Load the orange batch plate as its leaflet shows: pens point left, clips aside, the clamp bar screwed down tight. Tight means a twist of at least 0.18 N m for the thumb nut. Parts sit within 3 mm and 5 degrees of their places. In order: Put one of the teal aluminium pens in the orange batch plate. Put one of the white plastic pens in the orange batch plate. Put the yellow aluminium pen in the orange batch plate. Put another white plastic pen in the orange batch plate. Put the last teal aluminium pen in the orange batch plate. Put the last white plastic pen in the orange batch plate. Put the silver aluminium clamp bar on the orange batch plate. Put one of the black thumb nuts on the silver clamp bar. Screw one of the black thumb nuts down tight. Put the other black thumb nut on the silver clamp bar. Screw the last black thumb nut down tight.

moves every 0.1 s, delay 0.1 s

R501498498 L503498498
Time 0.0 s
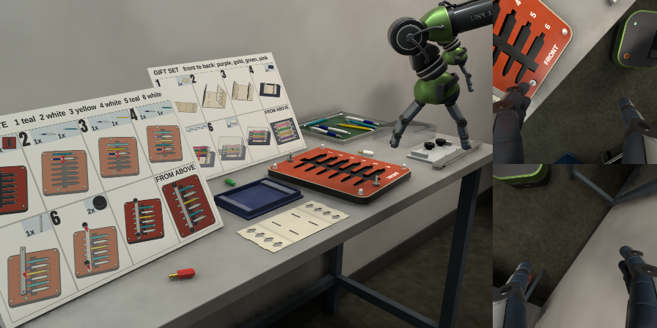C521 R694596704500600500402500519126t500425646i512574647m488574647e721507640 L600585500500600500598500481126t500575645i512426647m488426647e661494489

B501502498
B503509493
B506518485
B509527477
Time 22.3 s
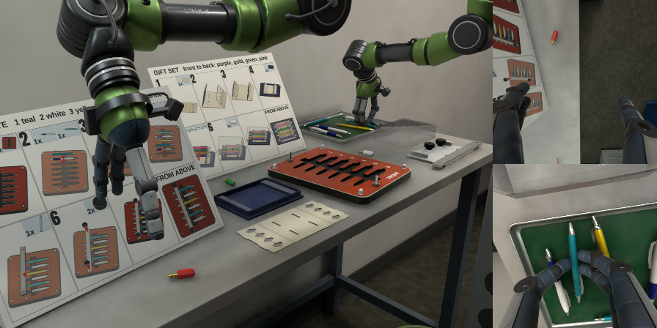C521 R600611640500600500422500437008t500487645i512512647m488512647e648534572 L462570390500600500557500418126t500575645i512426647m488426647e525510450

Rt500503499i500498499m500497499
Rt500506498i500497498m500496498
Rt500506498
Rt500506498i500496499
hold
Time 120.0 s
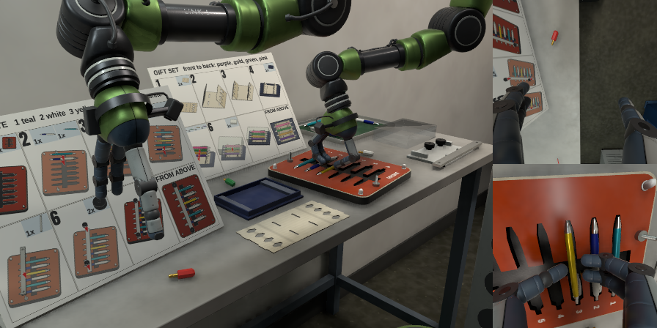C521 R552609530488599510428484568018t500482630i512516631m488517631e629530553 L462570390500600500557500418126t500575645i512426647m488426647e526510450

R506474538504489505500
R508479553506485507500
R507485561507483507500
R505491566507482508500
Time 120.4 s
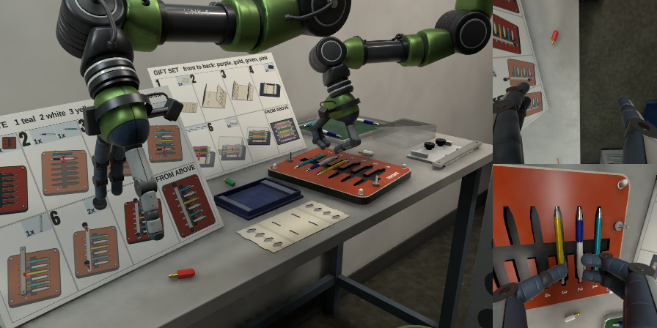C521 R553601539483598512423479560018t500482630i512516631m488517631e634532555 L462570389500600500557500418126t500575645i512426647m488426647e526510450

R503494569506481509500
R506495569505480509500
R511496567504478509500
R516497564503477508500
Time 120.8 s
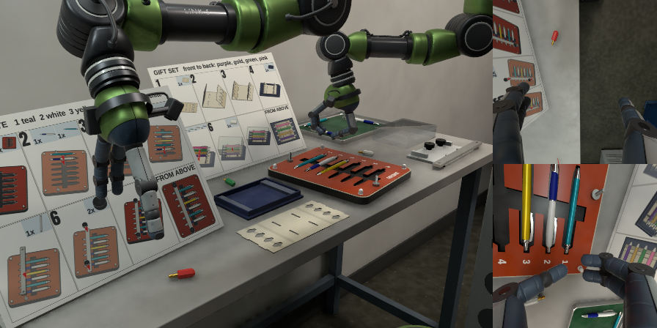C521 R554598560471595513415468542018t500482630i512516631m488517631e641534559 L462570390500600500557500418126t500575645i512426647m488426647e525510450

R518497560502476506500
R519498555502475504500
R519499549503475502500
R517499543504475500500
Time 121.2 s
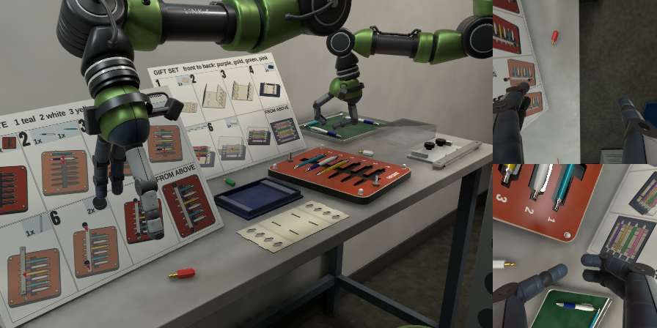C521 R558597579462592506410461519018t500482630i512516631m488517631e649535562 L462570390500600500557500418126t500575645i512426647m488426647e525510450

R514499539504475498500
R510500536504475496500
R506501536504475494500
R503503536504476493500
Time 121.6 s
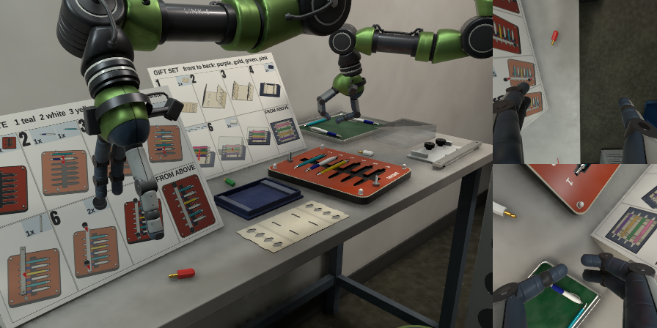C521 R563597592462592498408462493018t500482630i512516631m488517631e650535564 L462570390500600500557500418126t500575645i512426647m488426647e525510450

R501505538504477491500
R502507538503477490500
R503509538503477489500
R505514536503478489500
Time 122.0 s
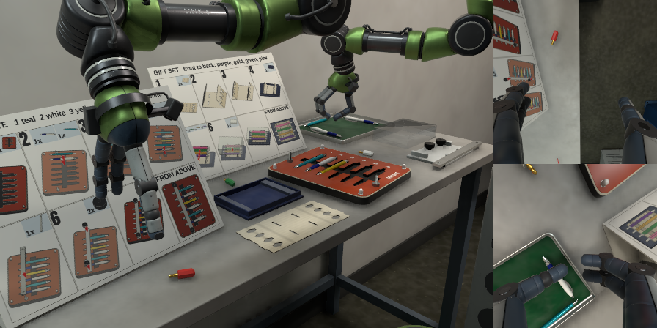C521 R563599603471595493410470468018t500482630i512516631m488517631e643534568 L462570390500600500557500418126t500575645i512426647m488426647e525510450

R505519533504479489500
R505523527504481491500
R503523520504485493500
R502517512503490496500
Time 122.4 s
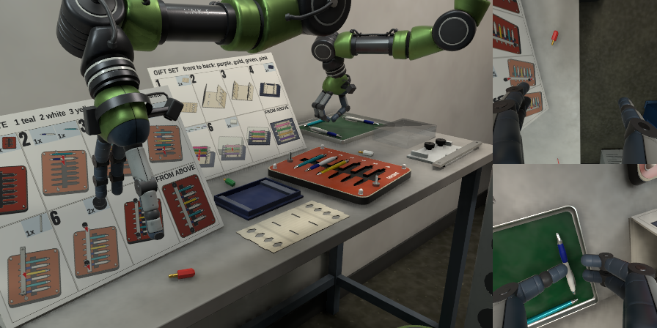C521 R565604614485598490417482447018t500482630i512516631m488517631e635531572 L462570390500600500557500418126t500575645i512426647m488426647e525510450

hold
hold
hold
hold
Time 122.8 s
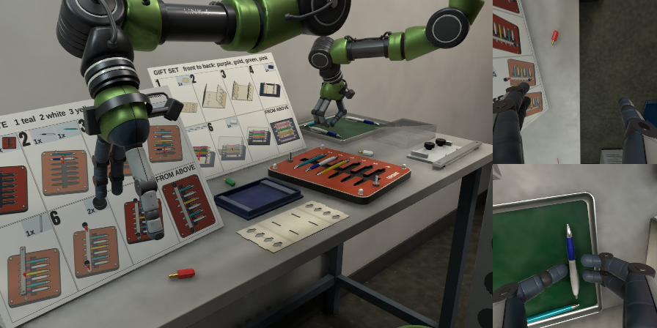C521 R565609617489599491422486440018t500482630i512516631m488517631e633530574 L462570390500600500557500418126t500575645i512426647m488426647e525510450

hold
hold
R501505500502500498500
R500511501503500497500
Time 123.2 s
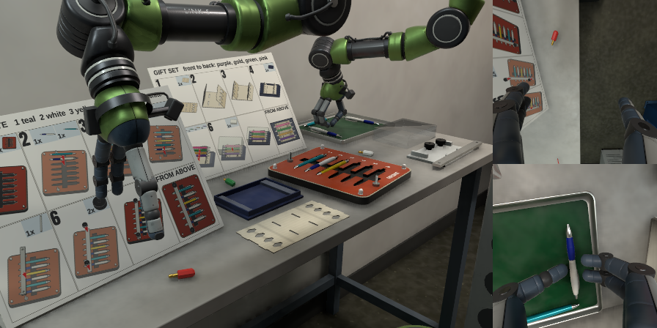C521 R565609617489599492422486439018t500482630i512516631m488517631e633530574 L462570390500600500557500418126t500575645i512426647m488426647e525510450

R500515501503500497500
R500515501
R501513501
R501511500
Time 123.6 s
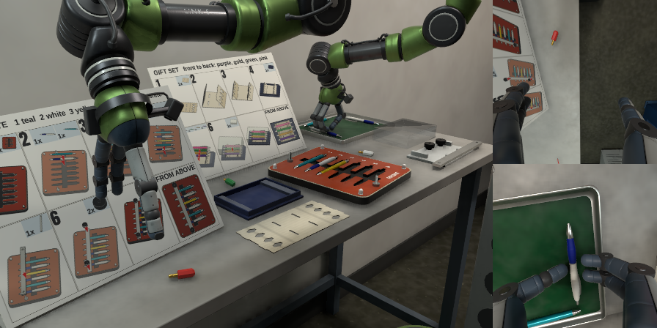C521 R565613617492600494421490439018t500482630i512516631m488517631e630529574 L462570390500600500557500418126t500575645i512426647m488426647e525510450

R501509500
R501508500
hold
R502506499i500501500
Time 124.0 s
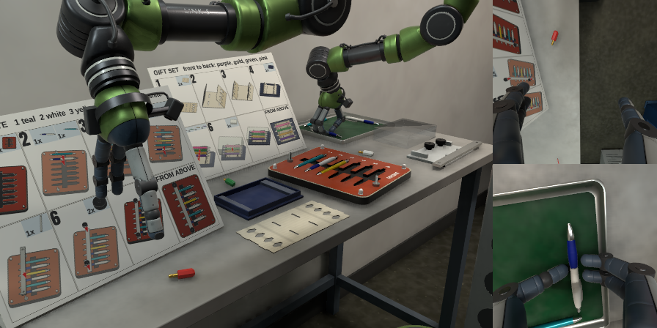C521 R565615617492600495421490439017t500483629i512516631m488517631e629529575 L462570390500600500557500418126t500575645i512426647m488426647e525510450

hold
Rt500498502
Ri500502500
Rt500497503
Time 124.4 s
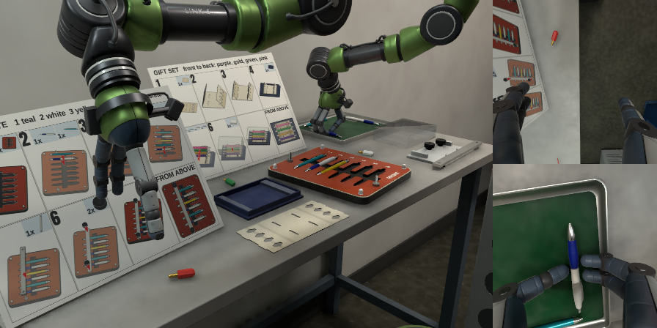C521 R565616617492600494421490439016t500484628i512516630m488517631e629529575 L462570390500600500557500418126t500575645i512426647m488426647e525510450

Rt500501503i500497501m500496500
R501504499t500502502m500495500
Rt500503502i500496501m500495500
R501503499t500503502i500495500m500495500
Rt500500502i500495500m500495500
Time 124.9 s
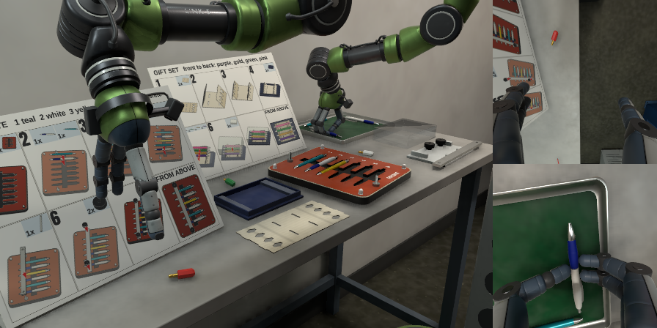C521 R565616617492600495421491439009t500487627i512513631m488513631e628529575 L462570390500600500557500418126t500575645i512426647m488426647e525510450

Rt500498501i500499499m500499499
Rt500501500i500498498m500498498
Rt500501500m500499498
Rm500498499
R502502499
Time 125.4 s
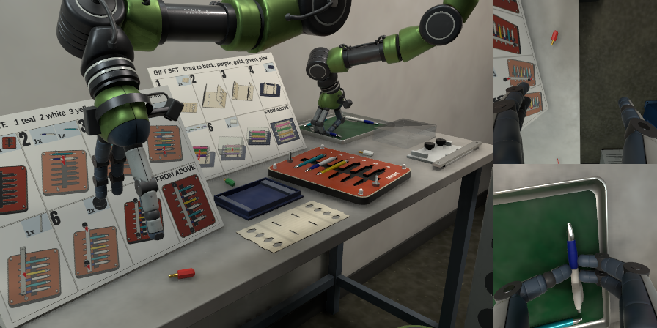C521 R564616617492600495421491439007t500488627i512512631m488511630e628529575 L462570389500600500557500418126t500575645i512426647m488426647e525510450

R503499499498500498500
R504497499495500496500
R508495497493500494500
R512494494492500494500
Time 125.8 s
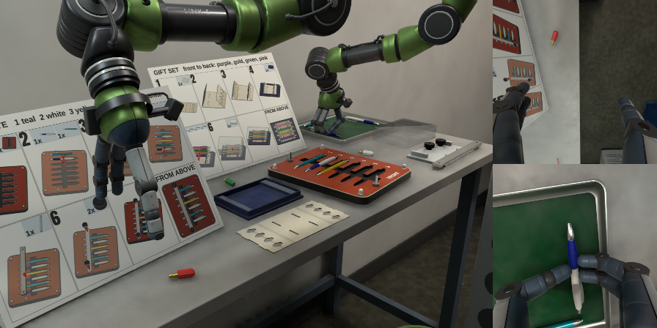C521 R565616617495600492421491439007t500487628i512512631m488511630e628528576 L462570390500600500557500418126t500575645i512426647m488426647e525510450

R518495490493500495500t500502499
R522496486494500496500
R525498483
R525498483
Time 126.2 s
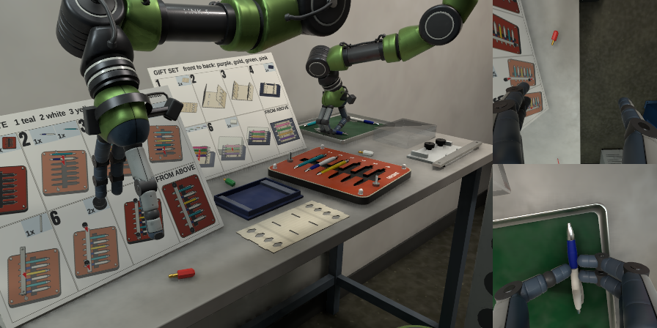C521 R570614614500599485421491440007t500487628i512512630m488511630e629529576 L462570390500600500557500418126t500575645i512426647m488426647e525510450

R523499485
R519499487t500503499i500499500
R515500490500500500500
R511501493501500500500
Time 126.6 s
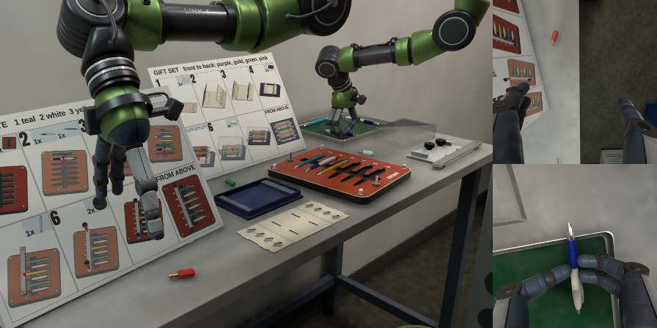C521 R577614609501599484420491440007t500487628i512512631m488511630e636532572 L462570390500600500557500418126t500575645i512426647m488426647e525510450

hold
R505502498
hold
hold
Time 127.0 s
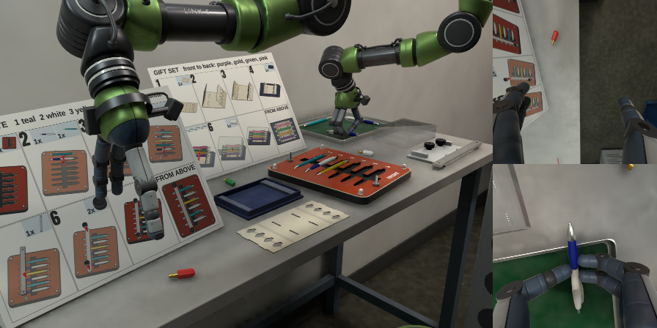C521 R578614608501599485420491440007t500488628i512512631m488511630e639533570 L462570390500600500557500418126t500575645i512426647m488426647e525510450

Rm500499500
Rt500501500i500499500
Rt500499500i500501500m500501500
Rt500497500i500502500m500502500
Rt500496500i500504500m500504500
Rt500496500i500504500
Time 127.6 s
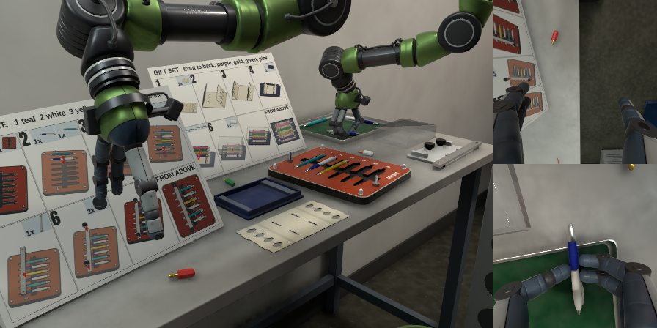C521 R579614608501599485420491440010t500486628i512514631m488513631e639533570 L462570390500600500557500418126t500575645i512426647m488426647e525510450

Rm500504500
Rt500498501
hold
R501500500501500499500t500499501
R500501500502500497500
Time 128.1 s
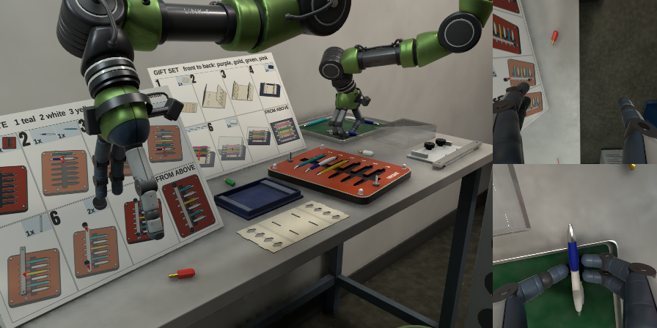C521 R579614608501599485420491440017t500483629i512517631m488517631e639533570 L462570390500600500557500418126t500575645i512426647m488426647e525510450

R500502499
hold
hold
hold
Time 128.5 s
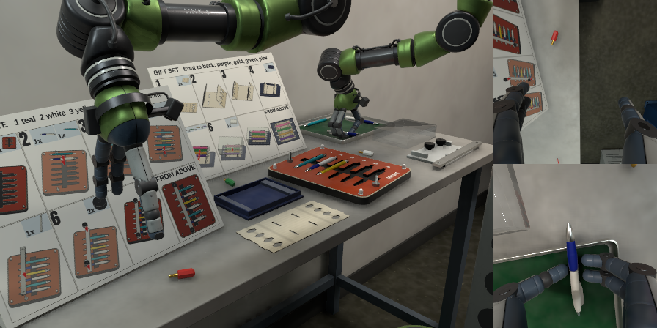C521 R578615608503599486420494440018t500482629i512517631m488517631e637532571 L462570390500600500557500418126t500575645i512426647m488426647e525510450

R502499500
hold
Rt500504501i500495500m500496500
Rm500495500
Rt500505500i500495500m500495500
Rt500505500i500494500m500495500
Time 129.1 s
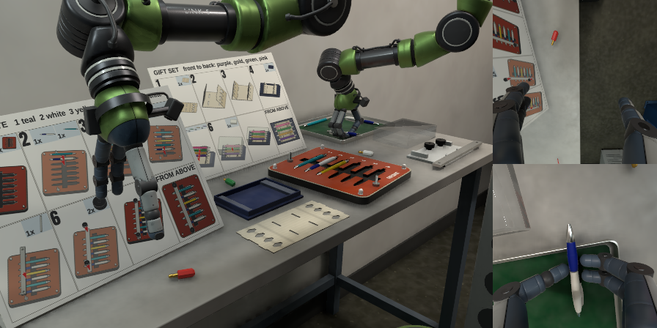C521 R578615608503599487420495440013t500485630i512514631m488515631e637532571 L462570390500600500557500418126t500575645i512426647m488426647e525510450

Rt500506500i500494500m500495500
Rt500501499i500499499m500500499
Rt500503497i500498497m500499498
Rm500498498
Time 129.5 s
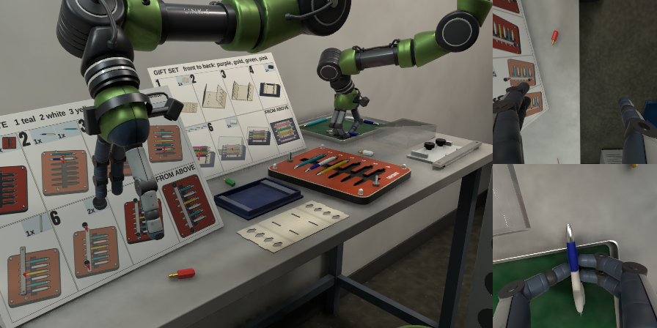C521 R578615608503599487420495440007t500488631i512511632m488512631e638532571 L462570390500600500557500418126t500575645i512426647m488426647e525510450

Rt500504498i500497499m500497499
Ri500497499
hold
hold
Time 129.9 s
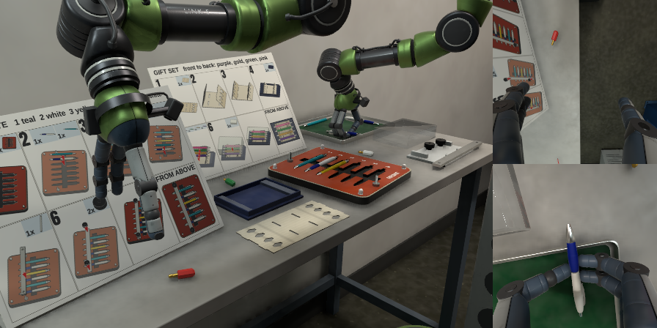C521 R578615608503599486420495440007t500488629i512512631m488512630e637532571 L462570390500600500557500418126t500575645i512426647m488426647e525510450

R501496500
R501492500
R501483500501501501500
R501475499501502502500
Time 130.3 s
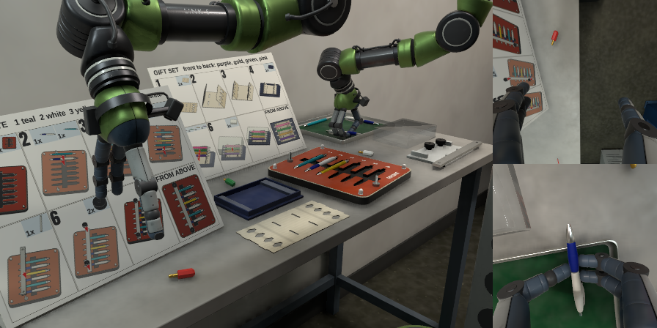C521 R578614608503599486420495440007t500488629i512512631m488512631e638532570 L462570390500600500557500418126t500575645i512426647m488426647e525510450

R498471492500507507500
R496471485499512511500
R495476478497517514500
R495481476496520514500
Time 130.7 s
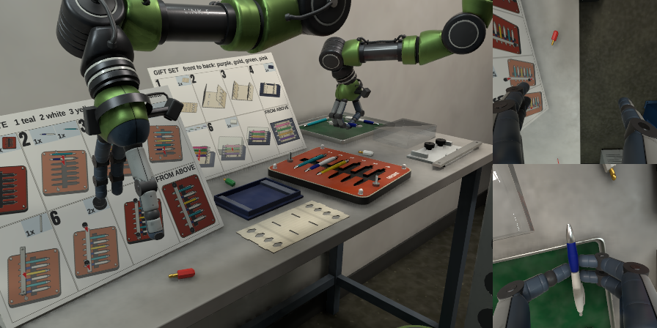C521 R577606606497599487417490445007t500488629i512512631m488512631e642534568 L462570390500600500557500418126t500575645i512426647m488426647e525510450

R496486476496522514500
R497490476496522513500
R496492476498523512500
R494494474499523512500
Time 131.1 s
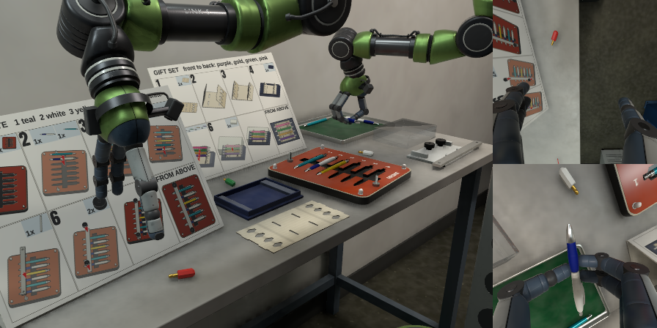C521 R575601599479597487410476464007t500488629i512512631m488512631e649535565 L462570390500600500557500418126t500575645i512426647m488426647e525510450

R491495468501524511500
R488495461502524511500
R487496453502524509500
R486497449501524508500
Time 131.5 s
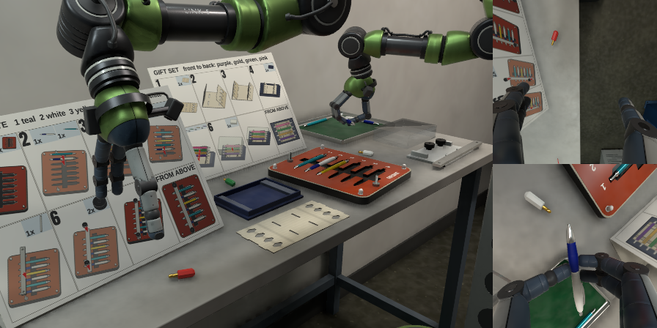C521 R572600589465594494407465488007t500488629i512512631m488512631e656536561 L462570390500600500557500418126t500575645i512426647m488426647e525510450

R486497447500525506500
R487498445498525504500
R486500442497526500500
R485503438496525497500
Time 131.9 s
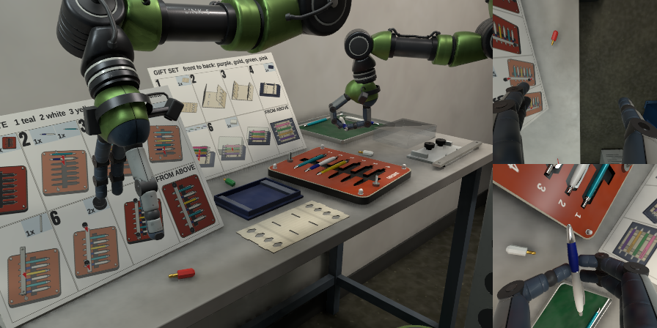C521 R567599574459591506410458511007t500488629i512512631m488512631e659536560 L462570390500600500557500418126t500575645i512426647m488426647e525510450

R484505434495524494500
R485507432495523491500
R488507433495522488500
R492508435494521486500
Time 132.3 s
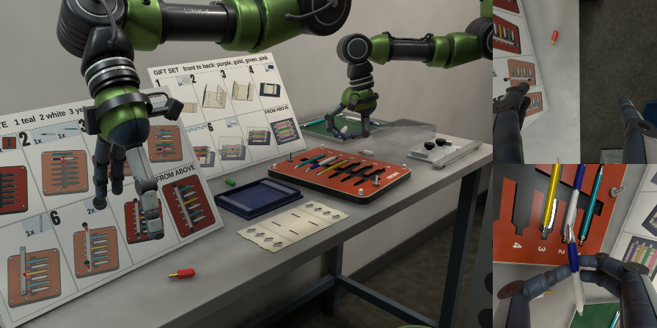C521 R562600554466593513415463537007t500488629i512512631m488512631e652536559 L462570390500600500557500418126t500575645i512426647m488426647e525510450

R494513439493521485500
R495519442493521486500
R496520452493518489500
R497517462494515492500
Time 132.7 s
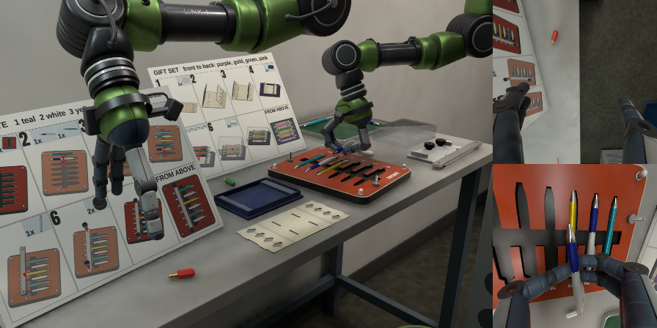C521 R559604535483598513421478557007t500488629i512511631m488512631e639533555 L462570390500600500557500418126t500575645i512426647m488426647e525510450

R498511476495509495500
hold
hold
hold
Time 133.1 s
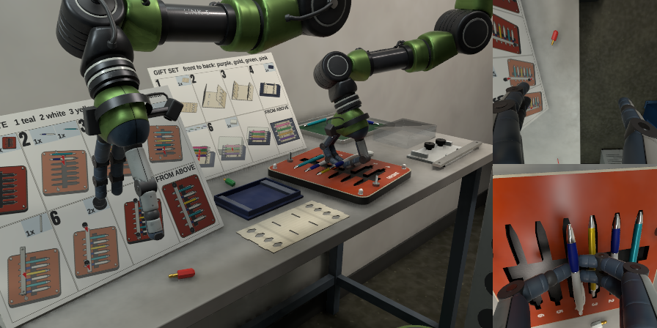C521 R558609525492599510428487568006t500488629i512511631m488512631e632531552 L462570390500600500557500418126t500575645i512426647m488426647e526510450

R501499500
hold
hold
R501502499503501501500
R501504498505501501500
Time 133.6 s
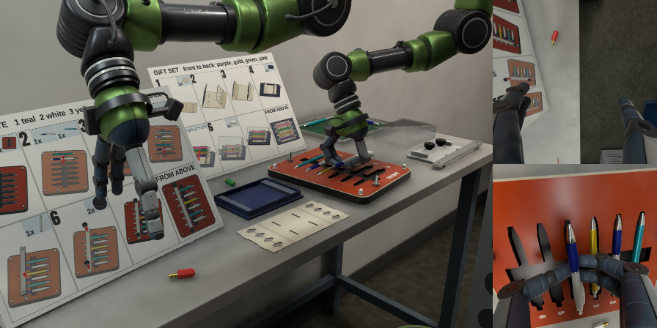C521 R558609525492599509428488568006t500488629i512511631m488512631e632531552 L462570390500600500557500418126t500575645i512426647m488426647e526510450

R501505498505501501500
R501504498
R502503499
hold
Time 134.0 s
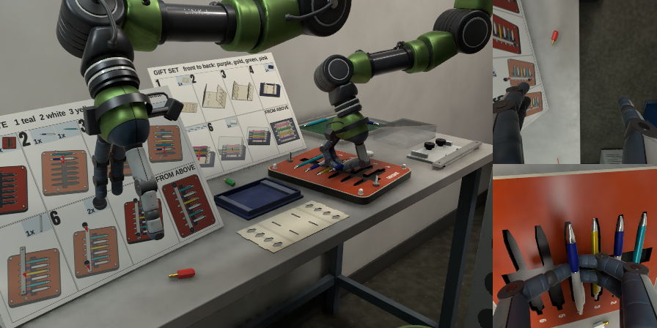C521 R558610524492599514429484568006t500488629i512511631m488512631e631531551 L462570390500600500557500418126t500575645i512426647m488426647e526510450

Rt500502499m500496498
hold
hold
Rt500501500i500498499m500498499
